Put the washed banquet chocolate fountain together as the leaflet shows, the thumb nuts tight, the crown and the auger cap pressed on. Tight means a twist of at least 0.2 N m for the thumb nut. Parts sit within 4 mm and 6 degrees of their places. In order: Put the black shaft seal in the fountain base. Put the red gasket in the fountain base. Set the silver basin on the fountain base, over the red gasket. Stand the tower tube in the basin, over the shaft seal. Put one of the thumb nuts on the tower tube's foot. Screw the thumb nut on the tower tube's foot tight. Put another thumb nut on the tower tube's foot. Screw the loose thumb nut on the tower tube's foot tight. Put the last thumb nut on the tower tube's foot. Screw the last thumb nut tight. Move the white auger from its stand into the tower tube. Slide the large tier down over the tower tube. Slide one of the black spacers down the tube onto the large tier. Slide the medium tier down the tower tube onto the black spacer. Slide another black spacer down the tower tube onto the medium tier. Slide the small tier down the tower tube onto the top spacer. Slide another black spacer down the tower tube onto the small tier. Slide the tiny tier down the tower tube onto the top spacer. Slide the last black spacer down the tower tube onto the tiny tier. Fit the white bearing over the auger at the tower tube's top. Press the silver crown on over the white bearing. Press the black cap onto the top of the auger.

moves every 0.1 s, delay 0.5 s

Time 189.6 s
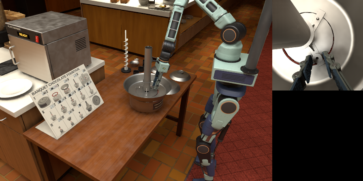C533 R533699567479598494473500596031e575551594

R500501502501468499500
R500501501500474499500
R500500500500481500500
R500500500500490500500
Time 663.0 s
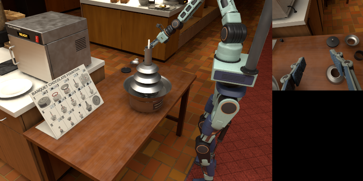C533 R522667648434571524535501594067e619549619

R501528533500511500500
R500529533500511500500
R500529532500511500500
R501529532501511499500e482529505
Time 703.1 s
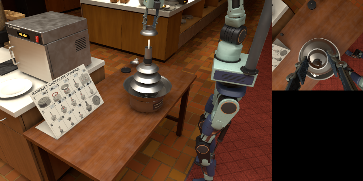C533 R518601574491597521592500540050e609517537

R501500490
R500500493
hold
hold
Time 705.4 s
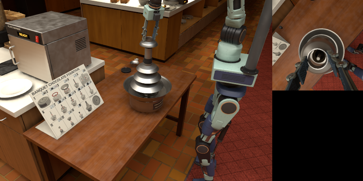C533 R517614560490597522592500539050e607519531

hold
hold
hold
hold
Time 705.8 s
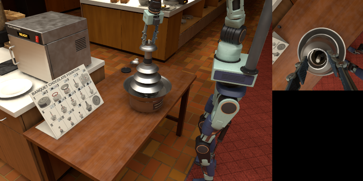C533 R517619560490597522592501539050e605519530

R501501500
R501502499
R501503499
R500503499
R500504500
R500504500
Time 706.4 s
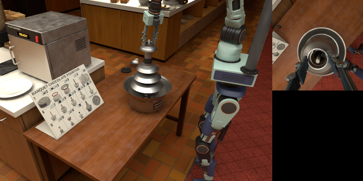C533 R517620560490597522592501539050e605519530

R500504500
R500504500
R500504500
R500504500
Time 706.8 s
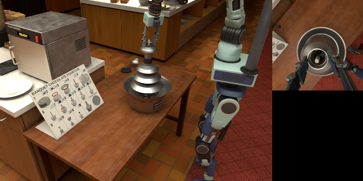C533 R517621560490597522592501539050e604520529

R501504500
R501504500
R500504500
R500504500
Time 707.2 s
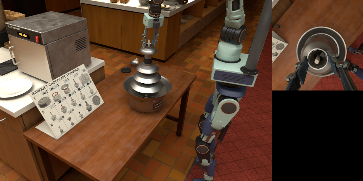C533 R517623560490597522592501539050e604520529

R500503500
R500503500
R500504499
R500504499
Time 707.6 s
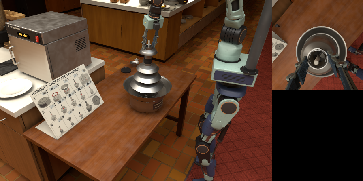C533 R517625560490597522592501539050e603520528

R500503500
hold
hold
hold
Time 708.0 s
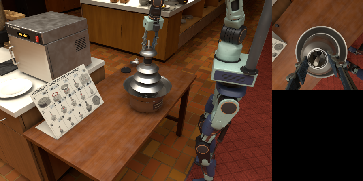C533 R517627560490597522592501539050e602521528

R500501500
R500503500
R500504500
R500505500
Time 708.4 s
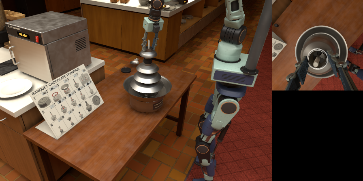C533 R517628560490597522592501539050e602521528

R500505500
R500505500
R501505500
R501506500
R500506500
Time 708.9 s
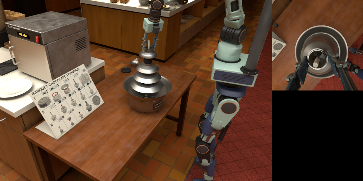C533 R517630560490597522592501539050e601521527

R500505500
R500505500
R500505500
R500505500
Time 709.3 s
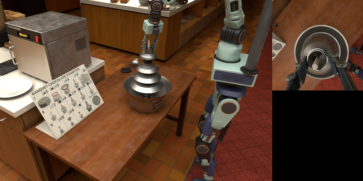C533 R517632560490597522592501539050e600522527

R500504500
R500503500
R500502500
R501502500
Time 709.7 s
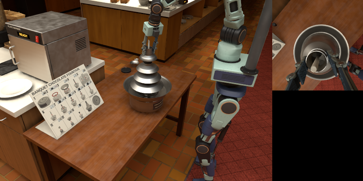C533 R517635560490597522592501539050e598523526

R501502500
R500502500
R500502500
R500502500
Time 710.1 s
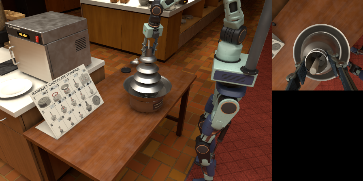C533 R517637560490597522592501539050e597523526

R500503500
R500504500
R500500500
hold
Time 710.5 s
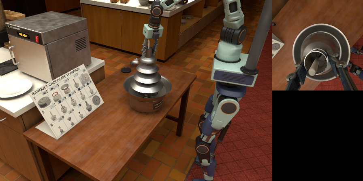C533 R517638560490597522592501539050e597523526

hold
hold
hold
hold
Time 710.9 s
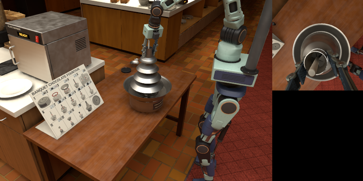C533 R517638560490597521592501539050e597523526

R500500500500500500520
hold
hold
hold
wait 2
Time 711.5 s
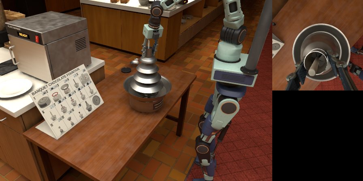C533 R517638560490597522592501539050e597523526

R500498500
R500496500
R500493500
R500490500
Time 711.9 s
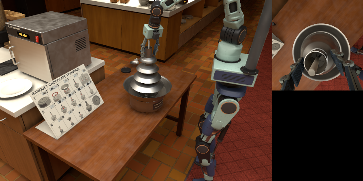C533 R517638560490597522592501539070e597523526

R500485499
R500480499
R501475498
R501471498
R502468498
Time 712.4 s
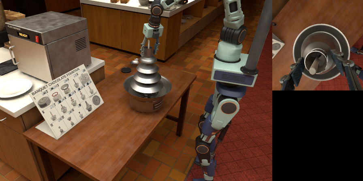C533 R517636560490597522592501539070e599523526

R501466498
R501469503
R500473509501499500500
R499479518502498500500
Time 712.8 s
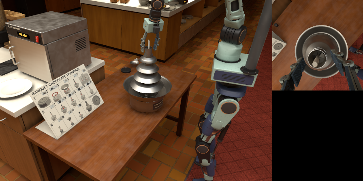C533 R518626559490597522592501539070e604520529

R498484525503498501500
R496491534503498501500
R495496540504498501500
R495498543504497502500
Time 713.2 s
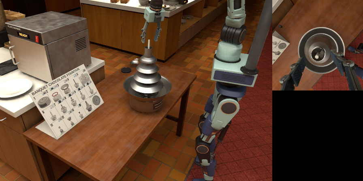C533 R518612560490597522592501539070e610517534

R496499543504497502500
R498500545504497502500
R498503545504497502503
R499506546504498502500e489503503
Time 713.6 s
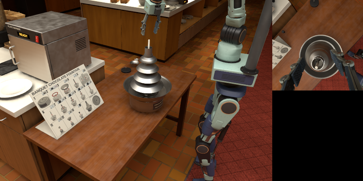C533 R517606572488596525591501542070e609517537

R500508545504499502497
R502511546503499502500
R503514547502498502500
R502515547503498502500
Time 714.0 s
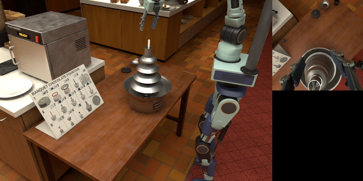C533 R516606592484594530589500546070e606517540

R502515546503499502500
R502515546502499502500
R502515547502499502500
R502515547503499502500
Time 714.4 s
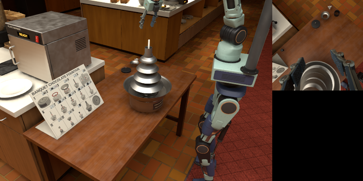C533 R516610612481592534588500548068e599519543

R503515546503499502500
R503514546503499502500
R503515546502499502500
R502515547502499502500
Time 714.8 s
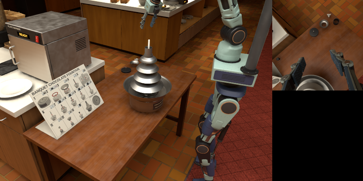C533 R518617633478591536587501550068e591523551

R502515547503499502500
R501515546503498502500
R501515546502498502500
R502515546502499502500
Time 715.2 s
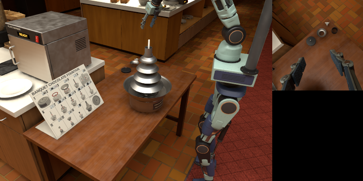C533 R519623653476589539586501551068e585528563

R503514546503499502500
R502513545503499502500e497522532
R502514546503499502500
R501515546503498502500
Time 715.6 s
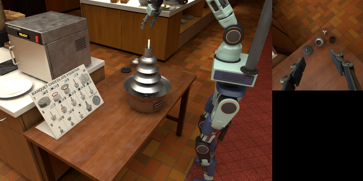C533 R520630674474587541585500553068e581535579

R501515545502498503500
R501513540502499503500
R501511532502499502500
R500508524502499501500
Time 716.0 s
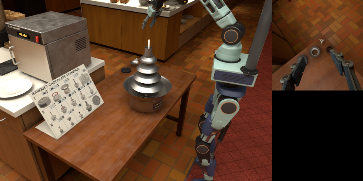C533 R522637694472586543584500554068e580546593

R499505517
R499502509501500501500
hold
hold
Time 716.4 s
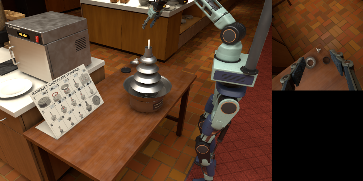C533 R524643713469584545583501556068e582558607

R499500499
hold
hold
hold
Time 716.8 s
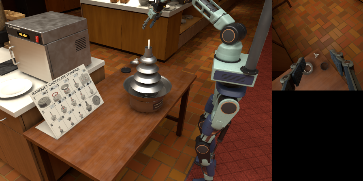C533 R524645719468583546583501556068e582562611

R500502500
R500506500e498507499
R500512500e498513499
R500516500e499516499
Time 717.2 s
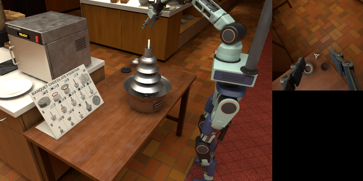C533 R524645719468583546583501556068e582562611

R500518500e500518500
R500523500e500521500
R500526500e500522501
R500522500e500520500
R501521500e500520500
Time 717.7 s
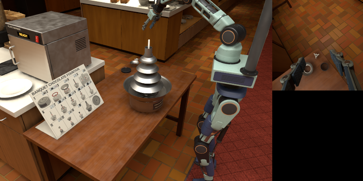C533 R524649719468583546583501556068e582566610

R500520500e500521500
R500521500e500521500
R500521500e500521500
R500520500e500521500
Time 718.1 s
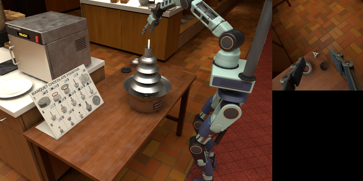C533 R524659719468583546583501556068e582575611

R500520500e500521500
R500521500e500521500
R500521500e500521500
R500521500e500521500
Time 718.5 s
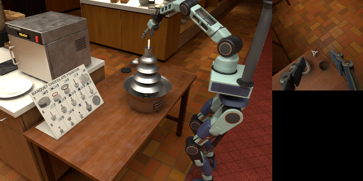C533 R524668719468583546583501556068e582585611

R500520500e500521500
R500521500e500521500
R500521500e500521500
R500522500e500521500
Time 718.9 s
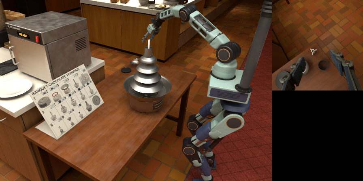C533 R524677719468583546583501556068e582594611

R500521500e500521500
R500520500e500521500
R500521500e500522500
R500522500e500522500
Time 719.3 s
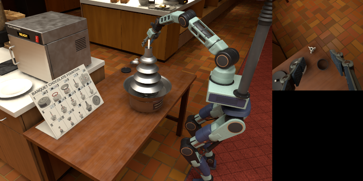C533 R524686719468583546583501556068e582603611

R500522500e500522500
R500522500e500522500
R500521500e500522500
R500518500e500520500
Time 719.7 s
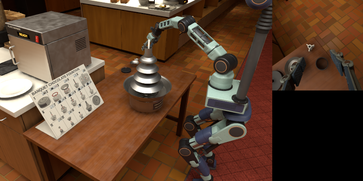C533 R524696719468583546583501556068e582612611

R500515500e500519499
R500510500e500513499
R500506500
hold
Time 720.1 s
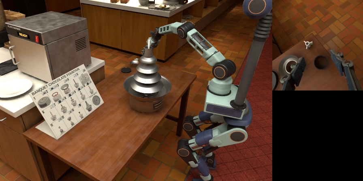C533 R524706719468583546583501556068e582622611

hold
R500501500
hold
hold
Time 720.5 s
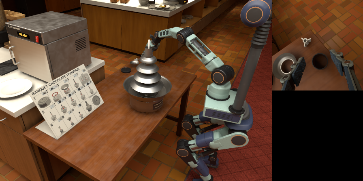C533 R524711719468583546583501556068e582628610

R500508500500500500496
R500515500
R500519500
R500517500
R500511500
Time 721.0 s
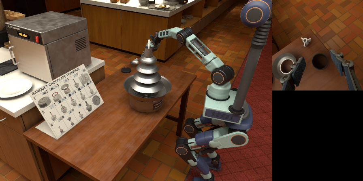C533 R524711719468583546583501556068e582628610

hold
hold
hold
R500502500
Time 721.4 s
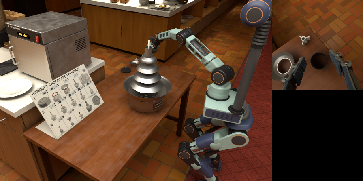C533 R524717719468583546583501556064e581631612

R500504500
R500506500
R500507500
R499507500
R499506500
